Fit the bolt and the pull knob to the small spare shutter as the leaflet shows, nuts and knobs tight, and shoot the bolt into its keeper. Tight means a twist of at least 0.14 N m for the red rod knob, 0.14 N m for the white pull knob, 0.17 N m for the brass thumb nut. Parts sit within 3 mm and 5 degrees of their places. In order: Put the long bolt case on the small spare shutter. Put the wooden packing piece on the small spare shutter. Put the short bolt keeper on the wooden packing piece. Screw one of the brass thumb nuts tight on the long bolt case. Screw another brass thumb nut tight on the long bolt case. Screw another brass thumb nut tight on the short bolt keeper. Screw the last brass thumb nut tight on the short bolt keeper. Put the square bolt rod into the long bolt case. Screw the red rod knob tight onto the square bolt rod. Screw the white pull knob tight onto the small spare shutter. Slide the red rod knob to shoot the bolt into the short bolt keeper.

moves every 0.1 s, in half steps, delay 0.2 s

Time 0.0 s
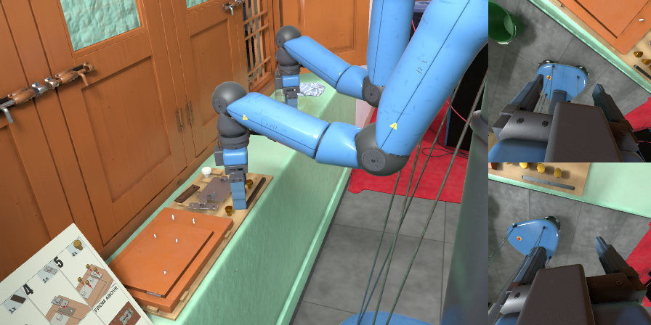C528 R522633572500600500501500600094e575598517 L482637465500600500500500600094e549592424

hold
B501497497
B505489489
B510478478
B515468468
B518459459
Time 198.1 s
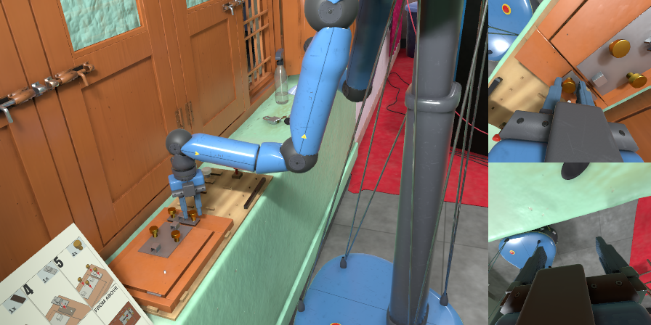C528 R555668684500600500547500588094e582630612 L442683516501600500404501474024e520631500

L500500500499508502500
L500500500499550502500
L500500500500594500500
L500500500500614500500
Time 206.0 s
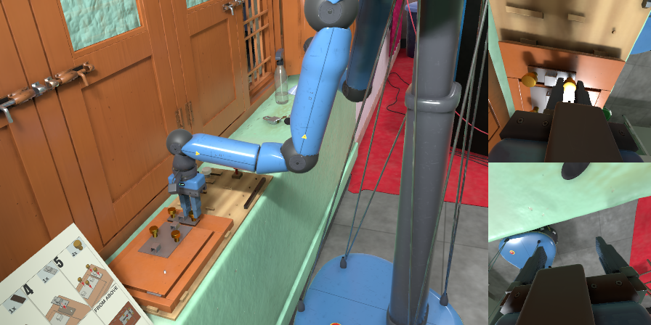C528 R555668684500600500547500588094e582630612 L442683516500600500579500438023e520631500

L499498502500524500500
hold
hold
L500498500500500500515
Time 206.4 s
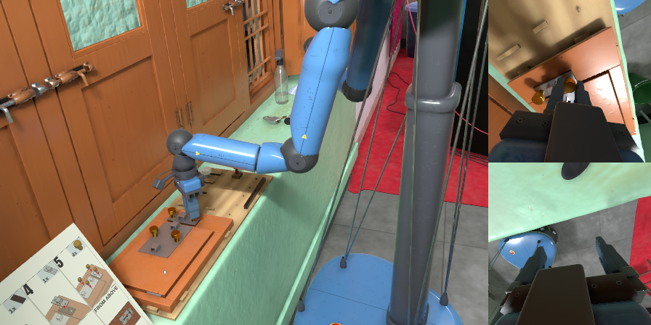C528 R555668684500600500547500588094e582630612 L442683516500600500547500412023e520631500

L500498500500500500507
hold
hold
hold
hold
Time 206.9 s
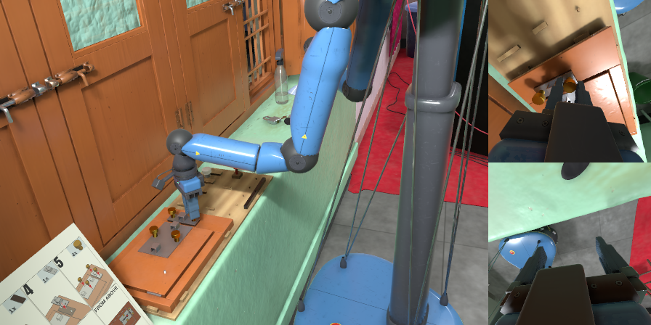C528 R555668684500600500547500588094e582630612 L442683516500600500547500412030e520631500

L500500500501490498500
L500500500500450500500
L500498500500406500500
L502498501500386500500
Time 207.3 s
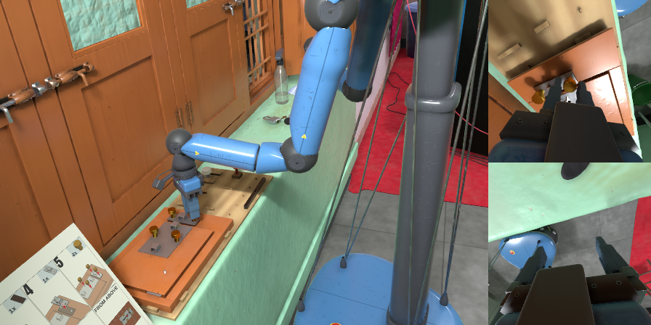C528 R555668684500600500547500588094e582630612 L442683516500600500561500421030e520631500

L500498500500382500500
L502500501500382500500
L500500500500382500500
L500500500500384500500
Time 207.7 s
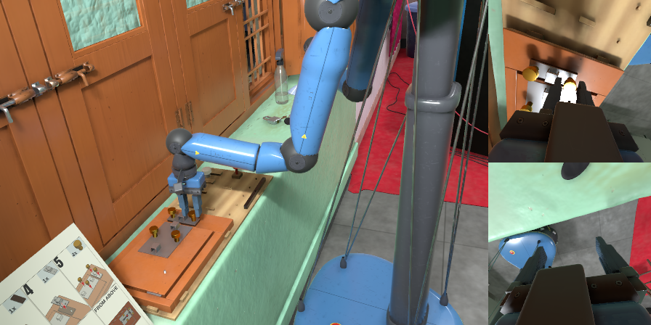C528 R555668684500600500547500588094e582630612 L442683517500600500600500497030e520631500

L500500500500382500500
L500500500500382500500
L501500498500382500500
L501498498500382500500
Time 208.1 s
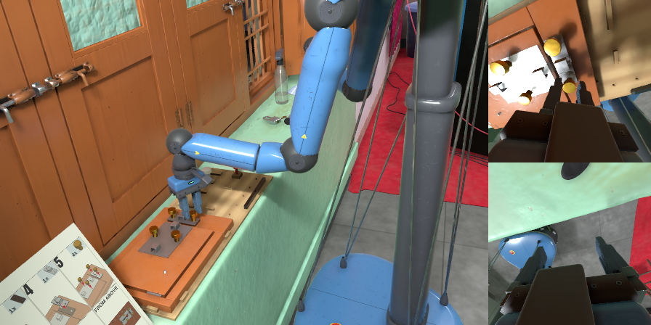C528 R555668684500600500547500588094e582630612 L442683517500600500565500576030e520631500

L500498500500382500500
L500500500500384500500
L500500500500384500500
L500500500500382500500
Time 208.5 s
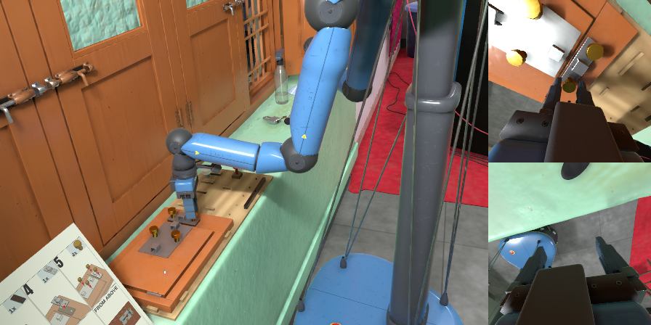C528 R555668684500600500547500588094e582630612 L442683517500600500481500598030e520631500

L501500498500382500500
L501498498500382500500
L500498500500382500500
L500500500499384502500
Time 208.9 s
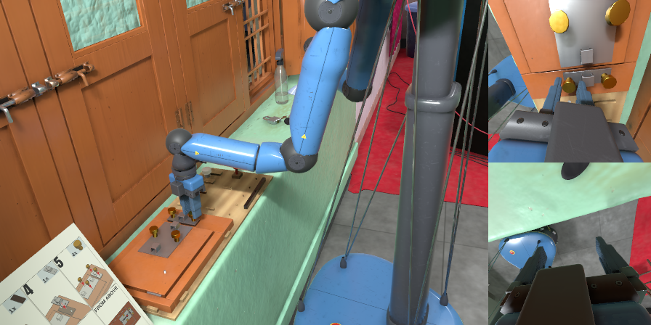C528 R555668684500600500547500588094e582630612 L442683516500600500412501547030e520631500

L502502501499392502470
L502502501502432501500
L500500500502476501500
hold
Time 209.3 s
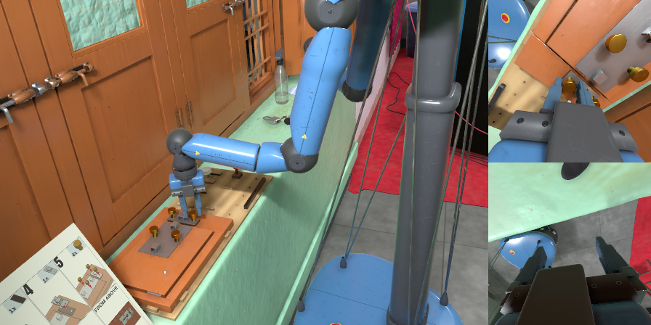C528 R555668684500600500547500588094e582630612 L442683516500600500403500475030e520631500

hold
hold
L500500500500508500500
L500498500500550500500
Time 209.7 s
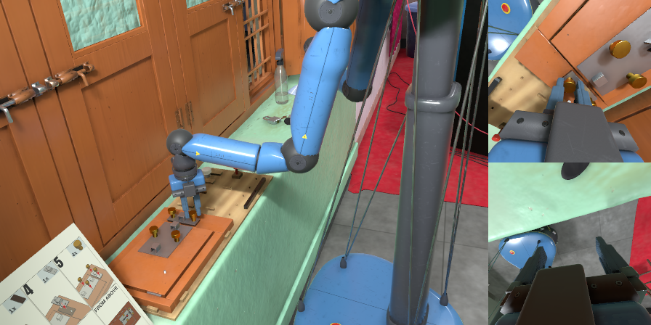C528 R555668684500600500547500588094e582630612 L442683516500600500403500474023e520631499

L500498500500594500500
L500498500500614500500
L500498500500618500500
L500498500500618500500
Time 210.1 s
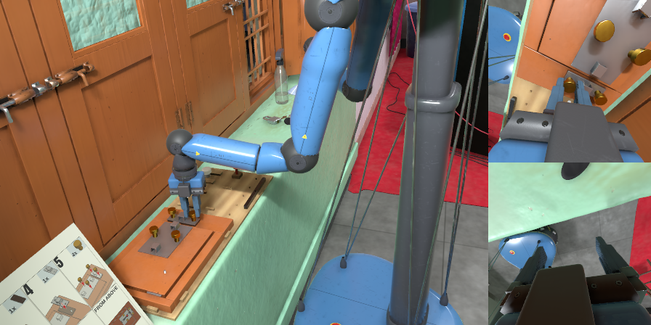C528 R555668684500600500547500588094e582630612 L442683516500600500405500532023e520631499

L500500500500618500500
L500500500500616500500
L500500500500616500500
L500500500500618500500
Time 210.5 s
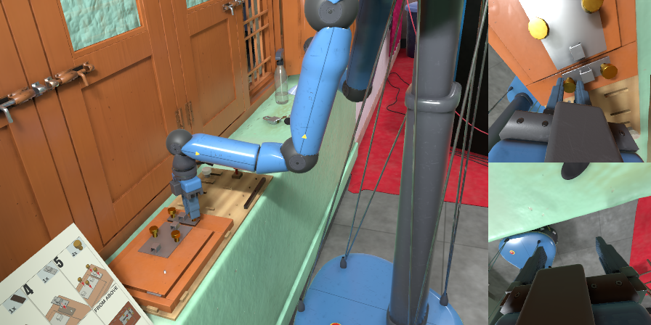C528 R555668684500600500547500588094e582630612 L442683516500600500466500594023e520631500

L499500502500618500500
L499500502500618500500
L500498500500618500500
L500498500500618500500
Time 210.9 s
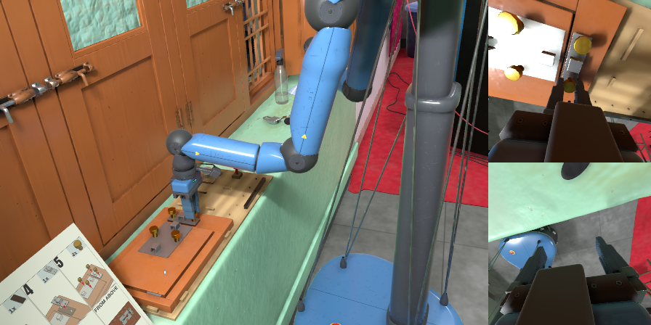C528 R555668684500600500547500588094e582630612 L442683516500600500552500585023e520631500

L500498500502618501500
L500498500502618501500
L500498500500618500500
L500498500500616500500
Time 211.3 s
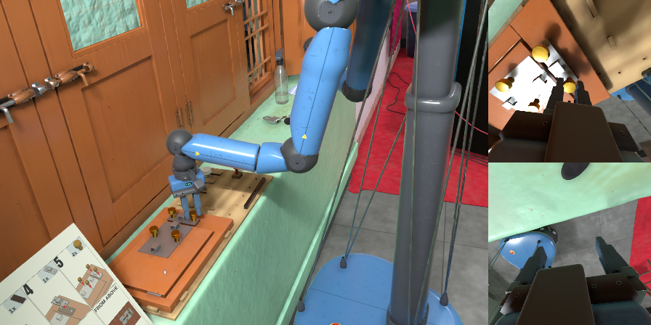C528 R555668684500600500547500588094e582630612 L442683516500600500599500512023e520631500

L500498500500618500500
L500498500500618500500
L500498500500608500500
L500498500500568500500
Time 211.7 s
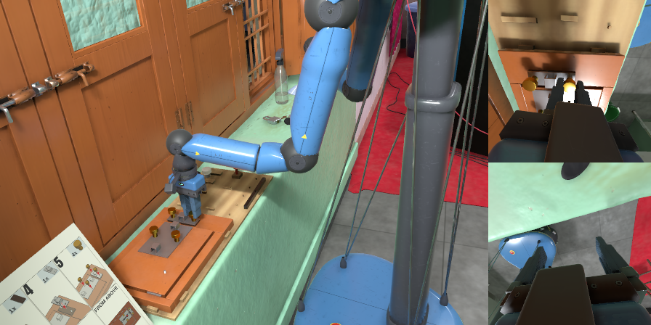C528 R555668684500600500547500588094e582630612 L442683516500600500572500430023e520631500

L500498500500524500500
hold
hold
hold
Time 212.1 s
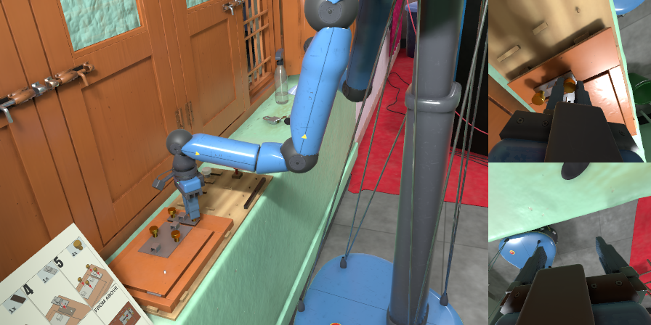C528 R555668684500600500547500588094e582630612 L442683516500600500548500412023e520631500

hold
L500496500
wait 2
L500496500500500500514
L500496500500500500507
hold
L500496500
L500500500500474500500
L500500500500426500500
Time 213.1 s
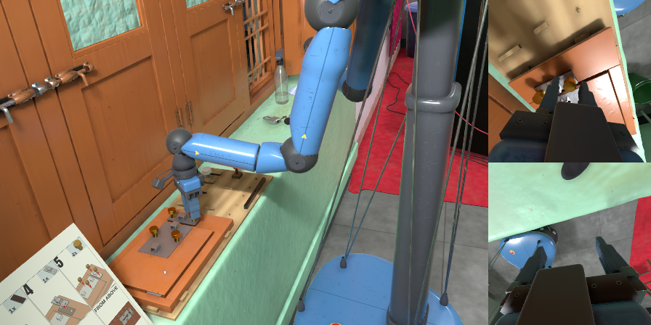C528 R555668684500600500547500588094e582630612 L442682516500600500548500412030e520631500

L502498501500394500500
L502498501500384500500
L500500500500382500500
L500500500500382500500
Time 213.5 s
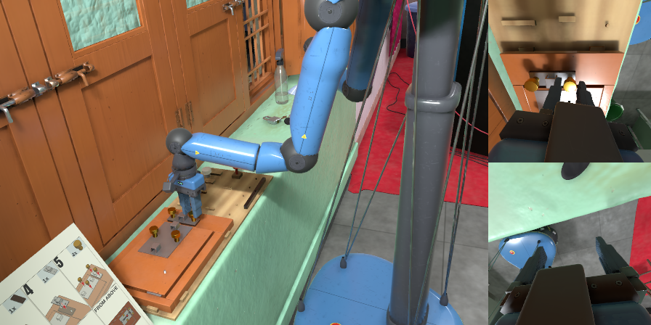C528 R555668684500600500547500588094e582630612 L442682517500600500593500464030e520631500

L500498500500382500500
L500498500500384500500
L500500500500382500500
L500500500500382500500
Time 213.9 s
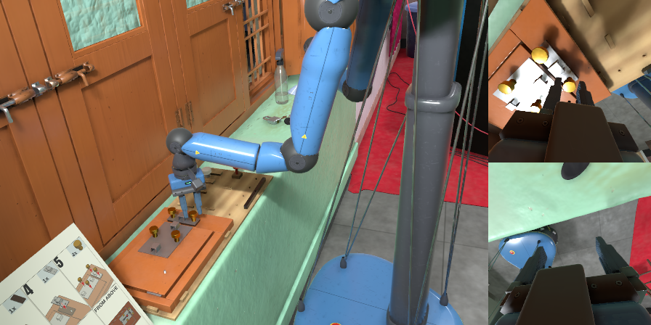C528 R555668684500600500547500588094e582630612 L442682517500600500587500550030e520631500

L500500500500382500500
L500500500500382500500
L500498500500384500500
L500498500500382500500
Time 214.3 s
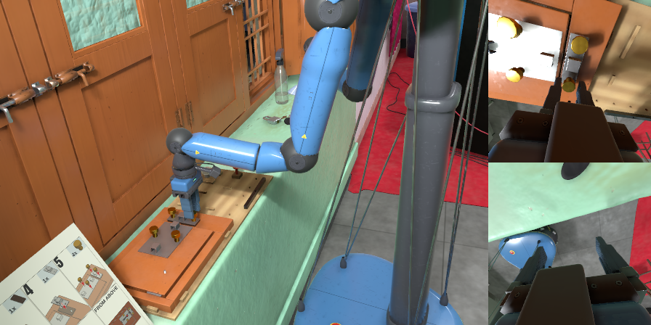C528 R555668684500600500547500588094e582630612 L442682517500600500515500599030e520631500

L501500498500382500500
L503500499500382500500
L502500501502382501500
L500500500502382501500
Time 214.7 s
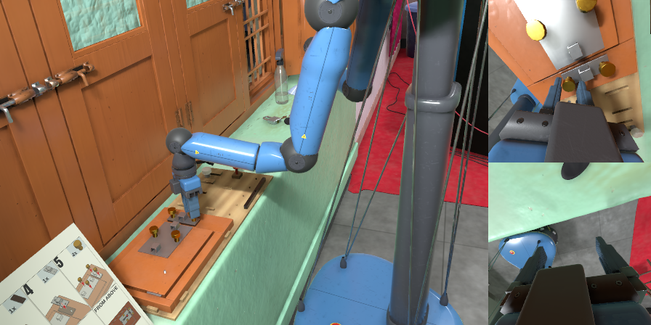C528 R555668684500600500547500588094e582630612 L442682517500600500432501573030e520631500

L500500500500384500500
L500500500500384500500
L500502500500410500470
L500500500500456500500
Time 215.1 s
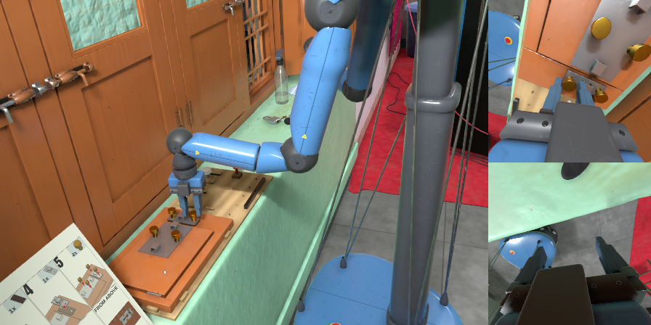C528 R555668684500600500547500588094e582630612 L442682517500600500400500493030e520631500

hold
hold
L500500500500500500500
hold
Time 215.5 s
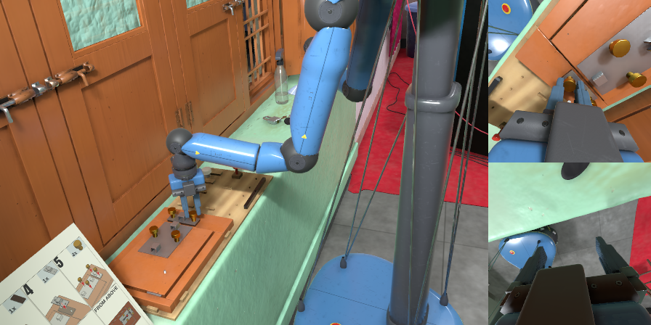C528 R555668684500600500547500588094e582630612 L442683517500600500403500474023e520631500

L500500500500526500500
L500500500500574500500
L500500500500608500500
L500500500500616500500
L498500499500616500500
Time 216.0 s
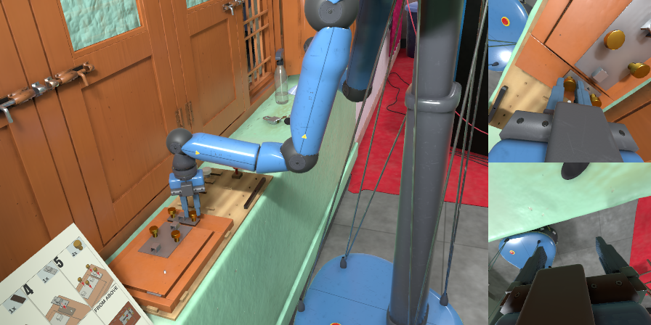C528 R555668684500600500547500588094e582630612 L442683517500600500401500511023e520631500

L498502499500618500500
L498502499500618500500
L498502499500618500500
L497500501500618500500
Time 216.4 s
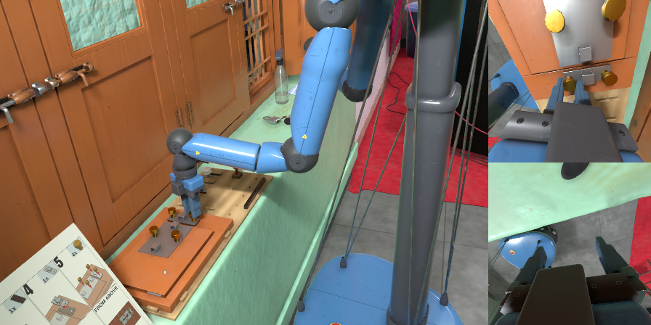C528 R555668684500600500547500588094e582630612 L442683517500600500446500584023e520631500

L497500501500618500500
L497500501500618500500
L497500501502618501500
L497500501502618501500
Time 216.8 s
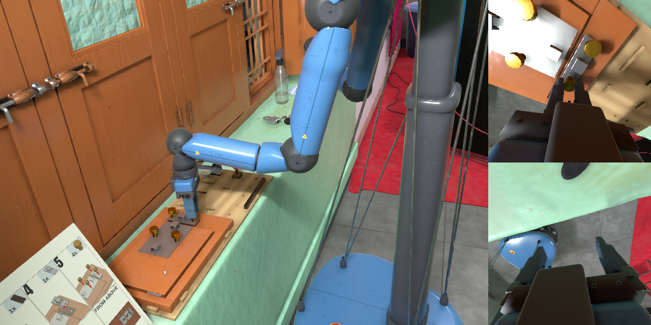C528 R555668684500600500547500588094e582630612 L443683516501600500532500595023e520631500

L499500502502616501500
L499500502500618500500
L499500502500618500500
L499500502502618501500
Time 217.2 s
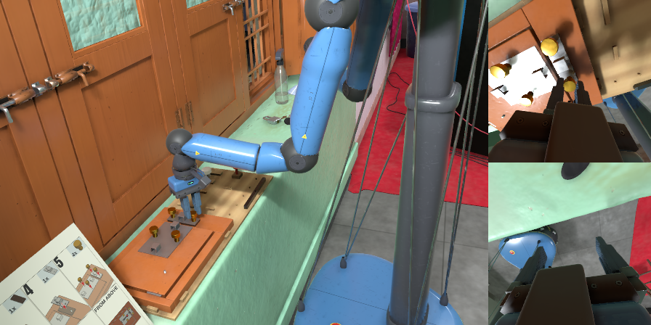C528 R555668684500600500547500588094e582630612 L442683516500600500594500534023e520631500

L499500502502618501500
L499500502500618500500
L499500502500618500500
L499498502500590500500
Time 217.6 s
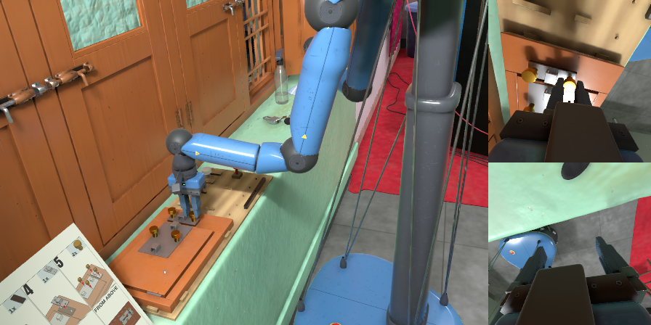C528 R555668684500600500547500588094e582630612 L442683516500600500585500448023e520631500

L502498501500542500500
L502498501500512500500
hold
hold
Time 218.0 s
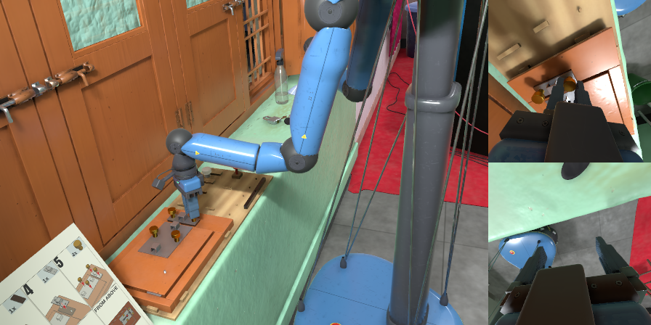C528 R555668684500600500547500588094e582630612 L442683516500600499548500412023e520631500

L502498501500500500514
L502498501500500500507
hold
hold
L500500500
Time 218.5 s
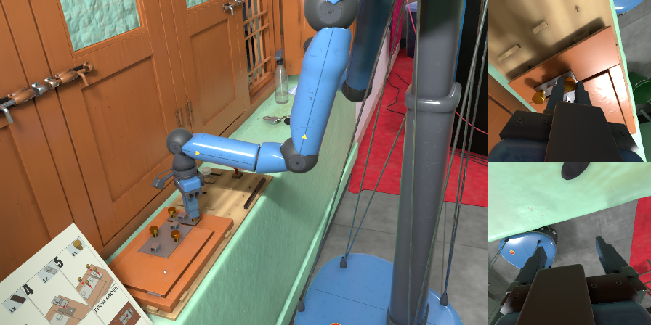C528 R555668684500600500547500588094e582630612 L442683516500600499547500412036e520631500

hold
L498500499502472501500
L500498500502424501500
L502498501501394498500
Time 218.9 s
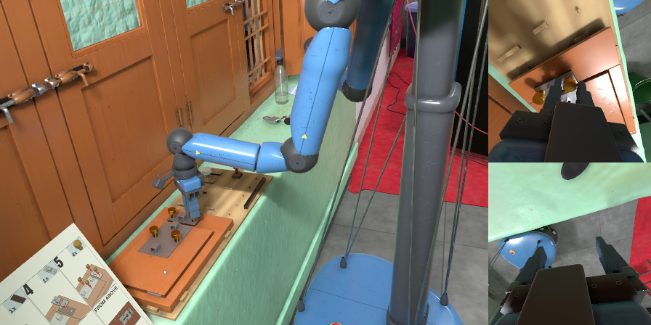C528 R555668684500600500547500588094e582630612 L442683516500600500554500416030e520631500

L500498500501386498500
L500500500500382500500
L500500500500382500500
L500500500500382500500
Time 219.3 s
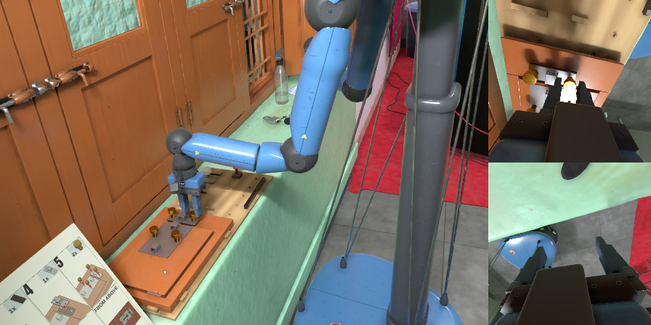C528 R555668684500600500547500588094e582630612 L442682516500600500599500485030e520631500

L500500500500382500500
L502500501500382500500
L500500500500382500500
L500500500500382500500
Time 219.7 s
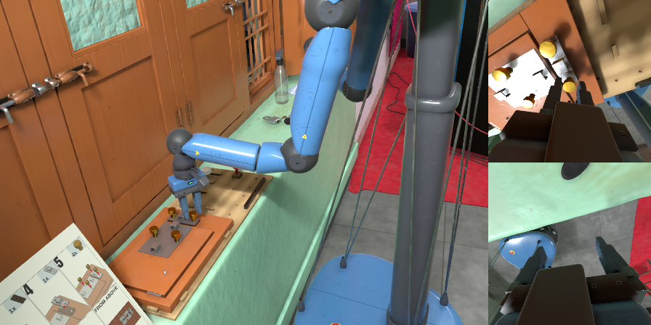C528 R555668684500600500547500588094e582630612 L442683517500600500573500568030e520631500

L500498500501382498500
L500498500501384498500
L500500500500384500500
L500500500500382500500
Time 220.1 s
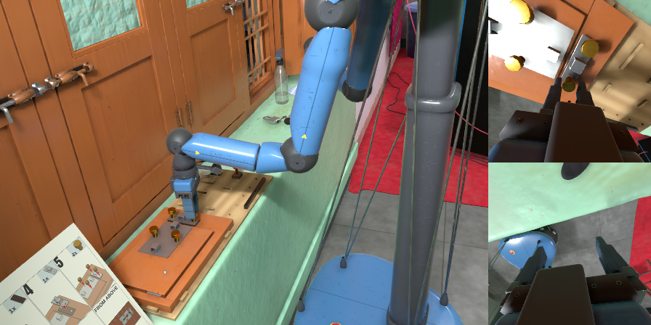C528 R555668684500600500547500588094e582630612 L442682517500600500492500600030e520631500

L500500500500382500500
L501500498500382500500
L501500498500384500500
L500500500500384500500
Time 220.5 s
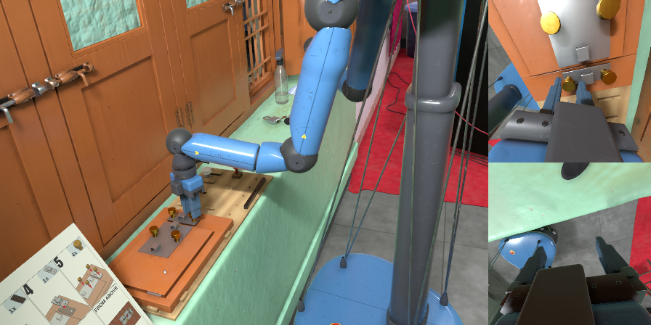C528 R555668684500600500547500588094e582630612 L442683517500600500417500556030e520631500

L500500500500382500500
L502500501500408500470
L502500501500456500500
hold
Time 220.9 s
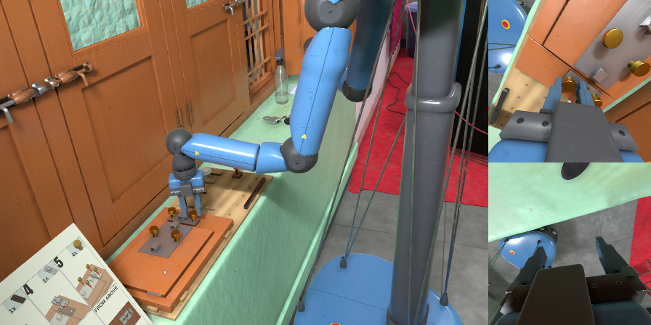C528 R555668684500600500547500588094e582630612 L442683517500600500402500478030e520631500

hold
hold
hold
L500500500500528500500
L500500500500574500500
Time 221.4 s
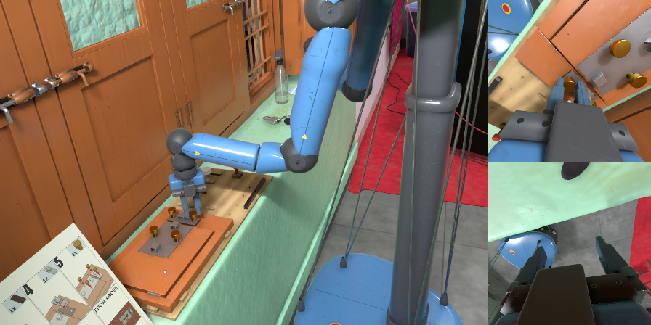C528 R555668684500600500547500588094e582630612 L442683517500600500403500474023e520631500

L500500500500606500500
L498500499500616500500
L498500499500618500500
L498500499500618500500
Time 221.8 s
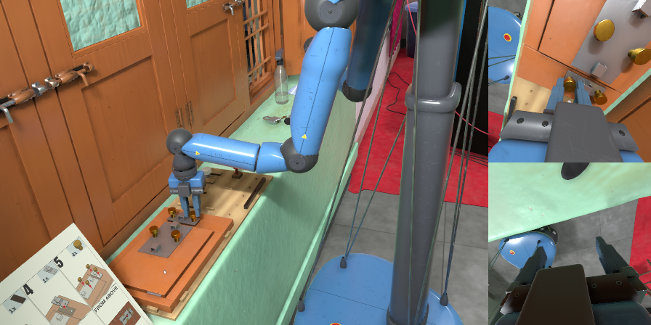C528 R555668684500600500547500588094e582630612 L442683517500600500405500532023e520631500

L498500499500616500500
L498500499500618500500
L497500501500618500500
L497500501500618500500
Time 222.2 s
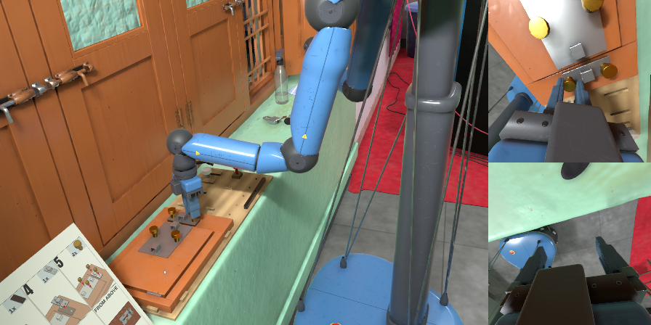C528 R555668684500600500547500588094e582630612 L442683517500600500466500594023e520631500

L497500501502618501500
L497498501502618501500
L497498501500618500500
L497498501500618500500
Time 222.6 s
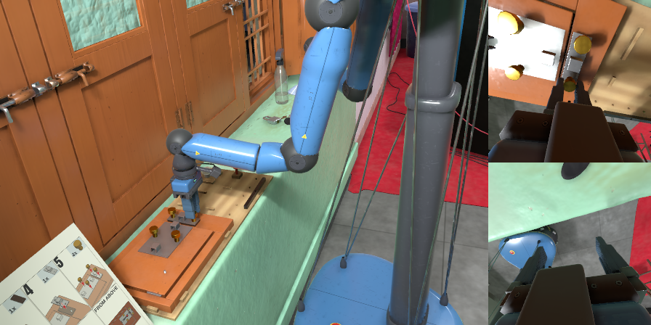C528 R555668684500600500547500588094e582630612 L442683516500600500552500585023e520631500

L499498502502618501500
L499498502502618501500
L500500500500618500500
L498500499500618500500
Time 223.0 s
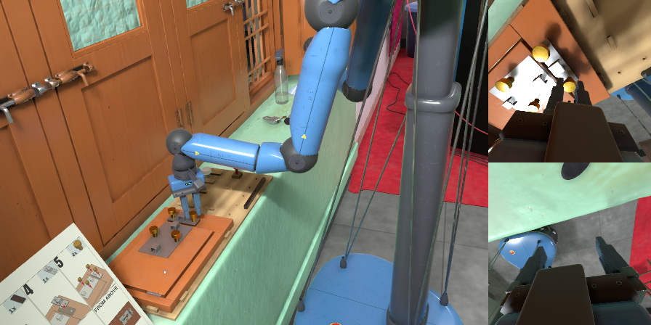C528 R555668684500600500547500588094e582630612 L442683517500600500599500513023e520631500

L498500499500620500500
L498500499501618503500
L498500499502594501500
L500500500500550500500
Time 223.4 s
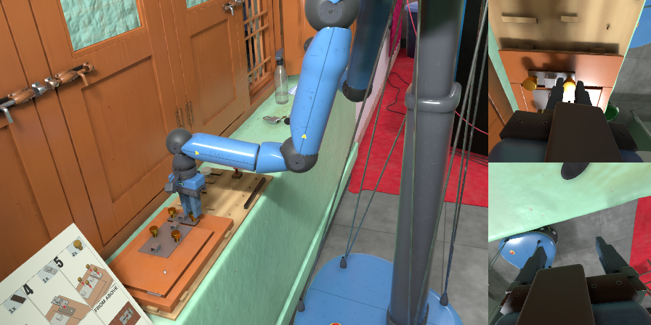C528 R555668684500600500547500588094e582630612 L442683516501600500572499431023e520631500

L500500500500518500500
hold
L500500500500502500500
hold
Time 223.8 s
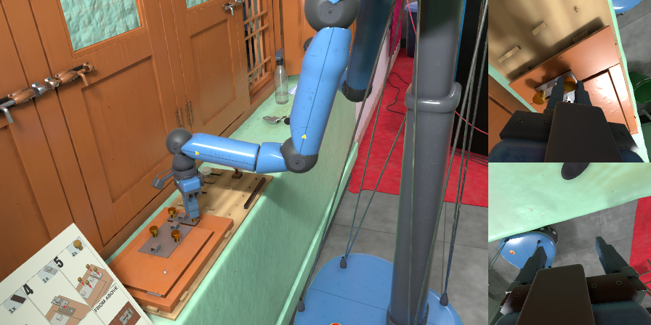C528 R555668684500600500547500588094e582630612 L442683516500600500545500411023e520631500

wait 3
L501502503
hold
hold
L502502501500506500500
L502502501500512500500
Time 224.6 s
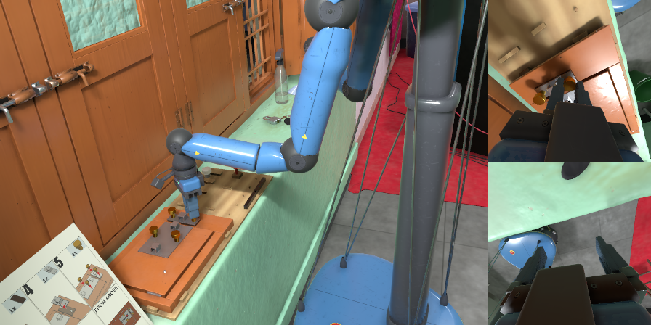C528 R555668684500600500547500588094e582630612 L442683516500600500544500410023e520631500

L502502501500510500500
hold
hold
L500502500501500498515
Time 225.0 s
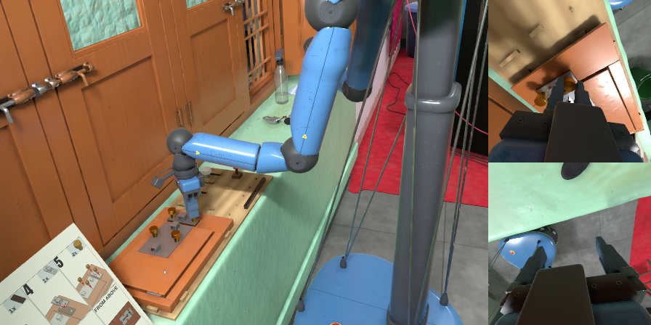C528 R555668684500600500547500588094e582630612 L442683516500600500539500408023e520631500

L500502500501500498507
hold
hold
L500500500500494500500
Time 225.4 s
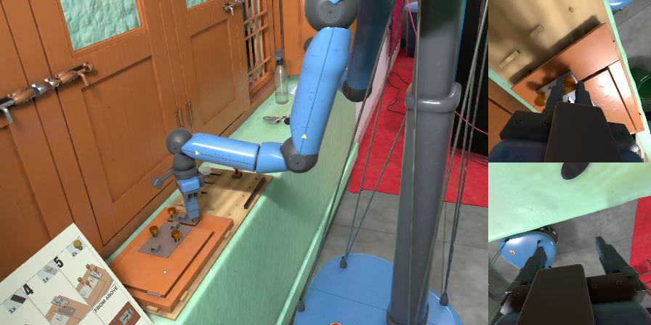C528 R555668684500600500547500588094e582630612 L442683516500600500539500408038e520631500

L500498500500456500500
L500498500500418500500
L500498500499400502500
L500500500499396502500
